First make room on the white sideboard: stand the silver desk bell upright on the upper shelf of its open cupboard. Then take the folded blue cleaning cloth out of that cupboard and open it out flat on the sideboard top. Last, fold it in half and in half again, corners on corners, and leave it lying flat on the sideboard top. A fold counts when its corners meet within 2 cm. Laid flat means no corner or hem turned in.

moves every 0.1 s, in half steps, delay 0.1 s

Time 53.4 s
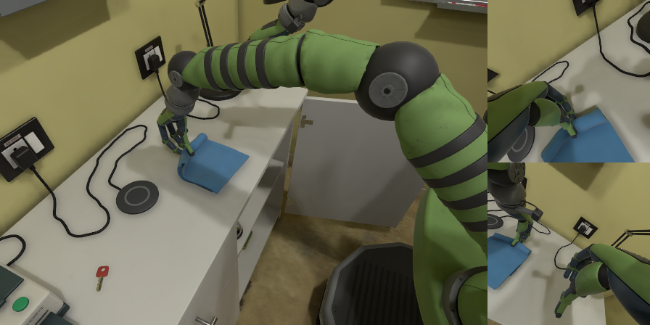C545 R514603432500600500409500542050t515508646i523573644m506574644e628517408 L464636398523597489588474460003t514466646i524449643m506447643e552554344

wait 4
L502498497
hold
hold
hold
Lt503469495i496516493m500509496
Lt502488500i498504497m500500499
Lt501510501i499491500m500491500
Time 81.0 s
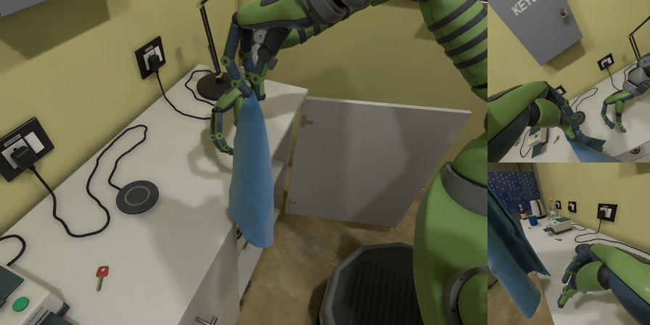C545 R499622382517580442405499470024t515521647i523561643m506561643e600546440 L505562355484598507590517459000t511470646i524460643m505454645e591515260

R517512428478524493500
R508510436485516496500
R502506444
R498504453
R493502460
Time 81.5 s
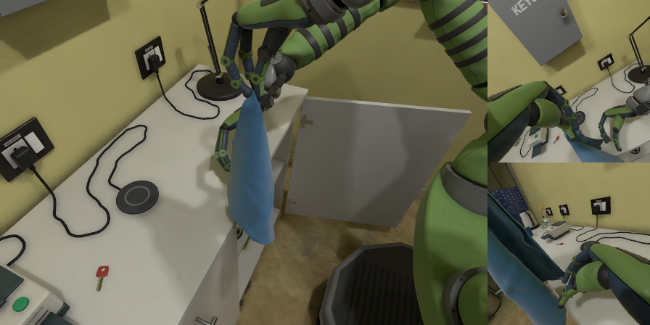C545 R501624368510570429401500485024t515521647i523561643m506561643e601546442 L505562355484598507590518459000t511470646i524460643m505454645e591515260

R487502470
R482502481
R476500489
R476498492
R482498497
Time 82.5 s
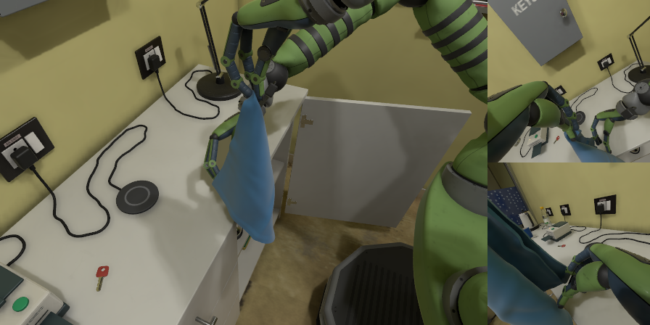C545 R496624362510569429401500486024t515521647i523561643m506561643e596548437 L505562355484598507590518459000t511470646i524460643m505454645e591515260

hold
hold
hold
hold
hold
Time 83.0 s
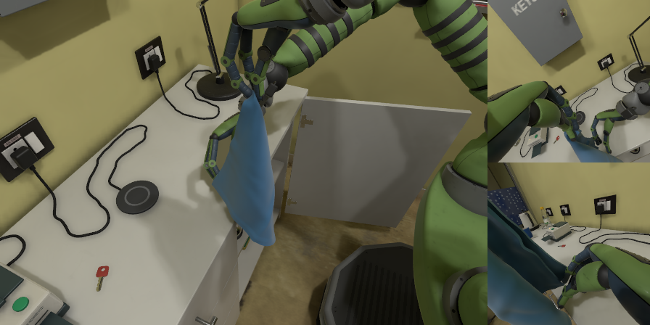C545 R496624362510569429401500486024t515521647i523561643m506561643e596548437 L505562355484598507590518459000t511470646i524460643m505454645e591515260

hold
hold
hold
hold
hold
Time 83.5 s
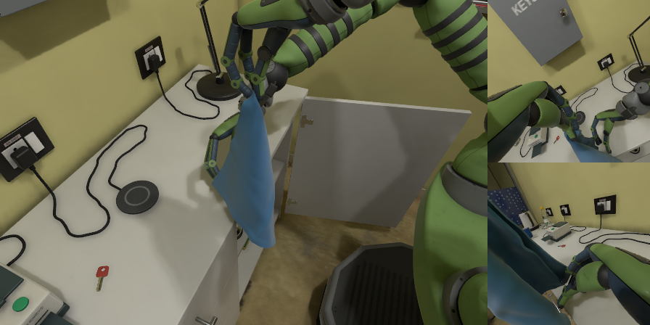C545 R496624362510569429401500486024t515521647i523561643m506561643e596548437 L505562355484598507590518459000t511470646i524460643m505454645e591515260

hold
R489500494500494500500
R478504489500488500500
R472506481500484500500
R477506475500484500500
R487504468500488500500
R496504462500492500500
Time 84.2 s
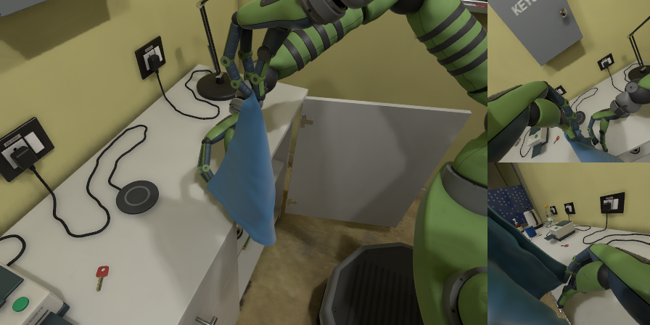C545 R492625360515569430402500479024t515521647i523561643m506561643e591552435 L505562355484598507590518459000t511470646i524460643m505454645e591515260

R502504461500494500500
R506504462
R506502472500496500500
hold
hold
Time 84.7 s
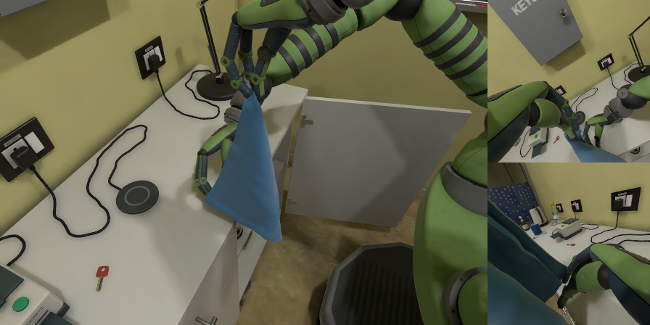C545 R492626353518569430403500474024t515521647i523561643m506561643e588553431 L505562355484598507590518459000t511470646i524460643m505454645e591515260

Rt500502500i500498501m500498501
Rt500504500i500496501m500496501
Rt500504500i500495500m500495500
Rt500504500i500494500m500494500
Rt500504500i500494500m500495500
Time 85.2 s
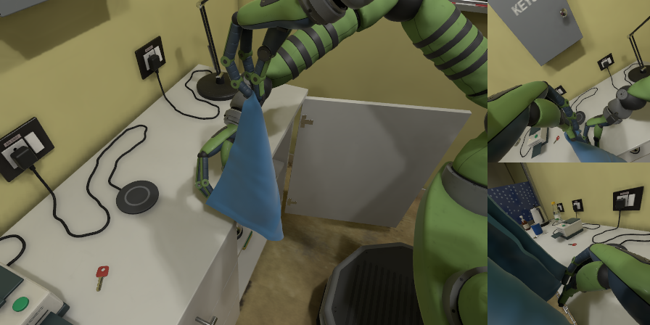C545 R492626352519569431404500474019t515524647i523558644m506558644e588553431 L505562355484598507590518459000t511470646i524460643m505454645e591515260

Rt500504500i500494500m500495500
Rt500504499i500494499m500494499
Rt500503499i500494499m500495499
Rt500504499i500495500m500495500
Rt500505499i500495500m500496500
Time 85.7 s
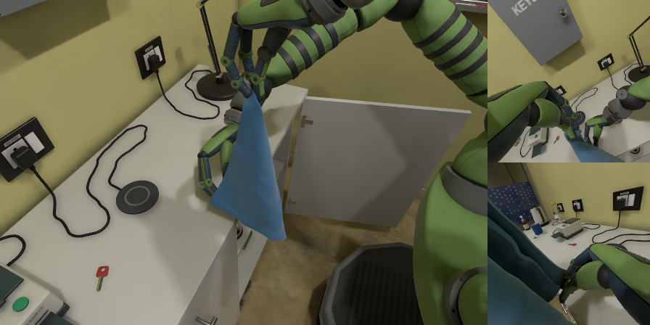C545 R492626352519569431404500474002t515530646i523547644m506548643e588553431 L505562355484598507590518459000t511470646i524460643m505454645e591515260

Rt500505499i500495500m500496500
Rt500505499m500495500
Rt500505499
Ri499496499
Rt500505499
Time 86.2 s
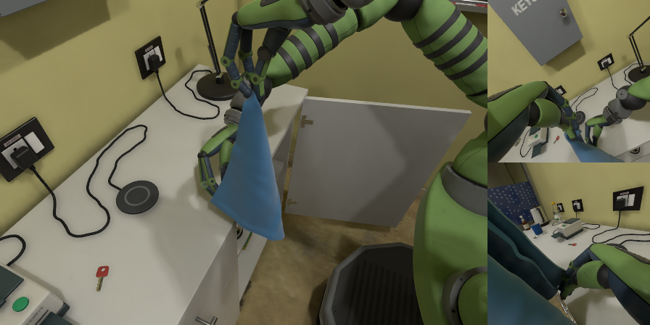C545 R492626352519569431404500474000t515535646i524544645m506543645e588553431 L505562355484598507590518459000t511470646i524460643m505454645e591515260

hold
hold
Rt500505499
Rt500502500i499496498m500498499
Rt500510499i497491495m500495497
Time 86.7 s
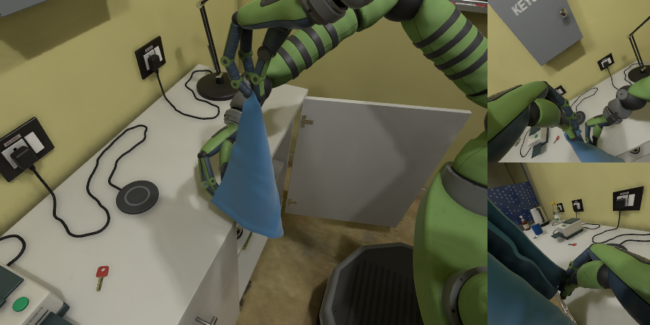C545 R492626352519569431404500474000t515536646i524544645m506543645e588553431 L505562355484598507590518459000t511470646i524460643m505454645e591515260

Rt501522497i495485492m499492495
Rt503535493i493481489m499489493
Rt503536492i492482489m499488493
hold
Rt504534493m499486493
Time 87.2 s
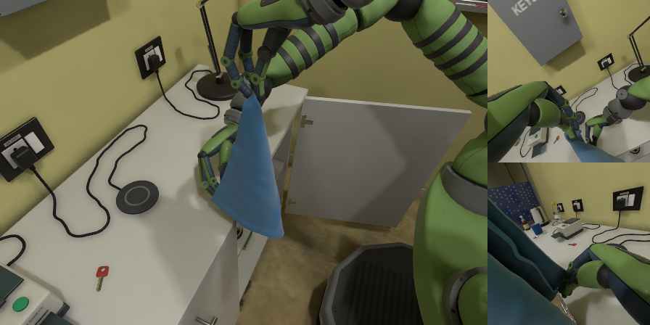C545 R492626352519569431404500474000t514539645i523540643m506543644e588553431 L505562355484598507590518459000t511470646i524460643m505454645e591515260

Ri493483490
Rt504533492
Rm496486492
hold
hold
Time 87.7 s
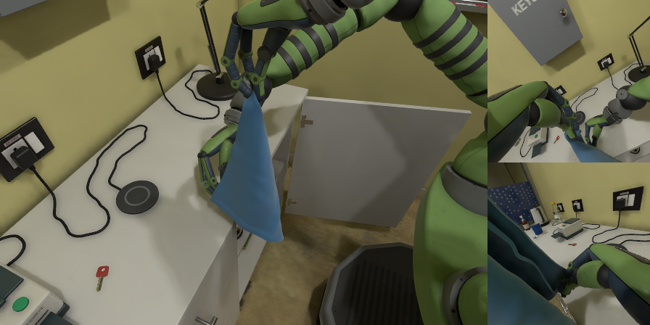C545 R492626352519569431404500474000t515540645i524540644m508544645e588553431 L505562355484598507590518459000t511470646i524460643m505454645e591515260

Rt503532492m499486492
hold
Rt504530492
Rm502493496
Rm501498500
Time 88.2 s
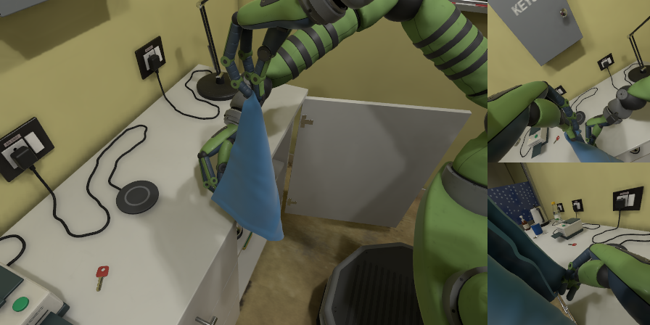C545 R492626352519569431404500474000t513556643i522536641m504532638e588553431 L505562355484598507590518459000t511470646i524460643m505454645e591515260

hold
Ri493485492
Rm500499499
hold
hold
R504498508i493485492
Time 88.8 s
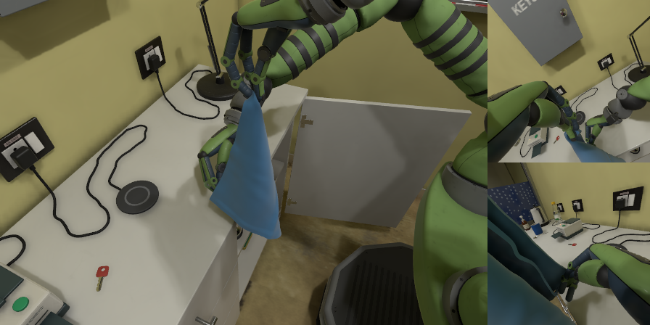C545 R492626352519569431404500474000t516558642i524538642m505532639e588553431 L505562355484598507590518459000t511470646i524460643m505454645e591515260

R505498514t500503500i496494496m500508502
R505498516t499478504i500511500m501521504
Rt500466504i501522502m501526505
Rt499463504i501520502m501529506
Rt500463504i501518503
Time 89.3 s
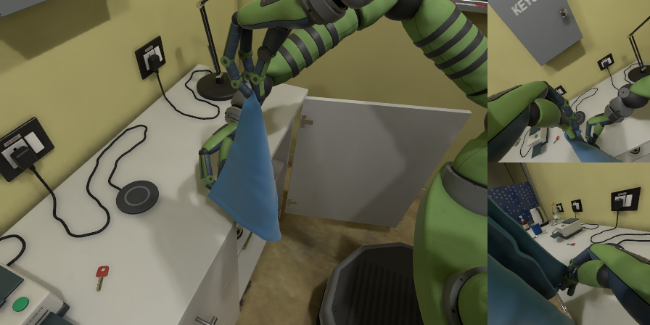C545 R492626354519569431403500474000t516557643i523544641m505541637e588553432 L505562355484598507590518459000t511470646i524460643m505454645e591515260

Rt499462504i502519504
Rt499460504m501518507
Rm501514506
Rm501514506
Rm501515508
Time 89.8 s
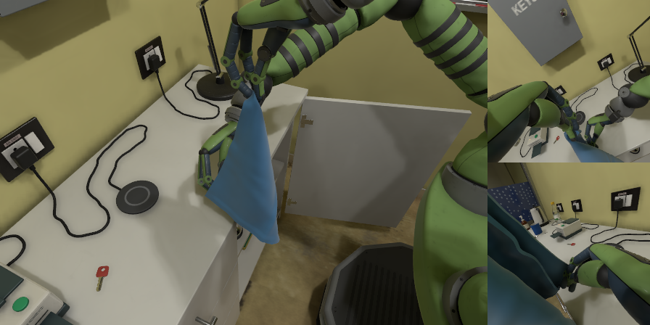C545 R493626354519569431404500474000t516559643i523548639m505548636e588553432 L505562355484598507590518459000t511470646i524460643m505454645e591515260

Rt499459504
hold
Rm501514506
hold
hold
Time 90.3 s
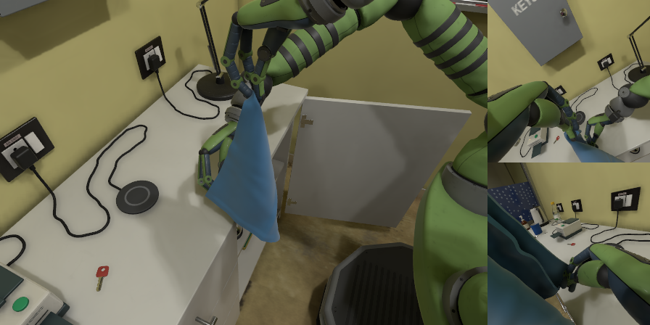C545 R493626354519569431404500474000t515559643i523548639m505549636e588553432 L505562355484598507590518459000t511470646i524460643m505454645e591515260

Rt499459503m501515507
hold
hold
hold
hold
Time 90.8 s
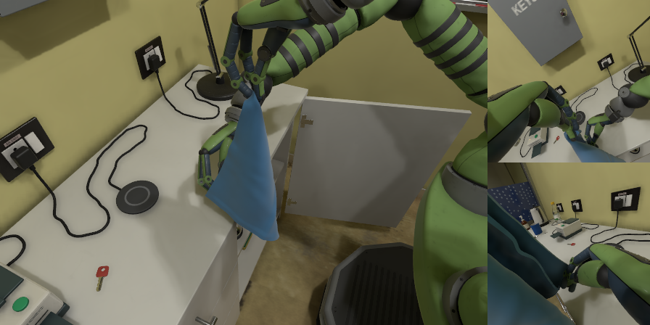C545 R493626354519569431404500474000t515559643i523548639m505548636e588553432 L505562355484598507590518459000t511470646i524460643m505454645e591515260

hold
hold
hold
hold
hold
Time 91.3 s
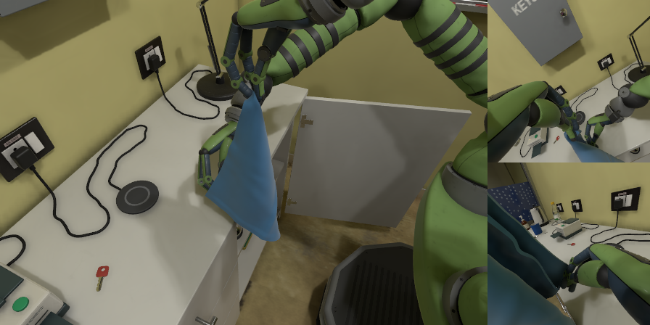C545 R493626354519569431404500474000t515558643i523548639m505548636e588553432 L505562355484598507590518459000t511470646i524460643m505454645e591515260

hold
hold
hold
hold
hold
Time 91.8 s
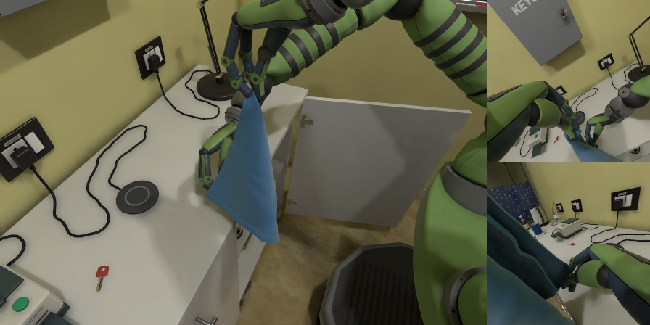C545 R493626354519569431404500474000t515558643i523548639m505548636e588553432 L505562355484598507590518459000t511470646i524460643m505454645e591515260

hold
hold
hold
hold
hold
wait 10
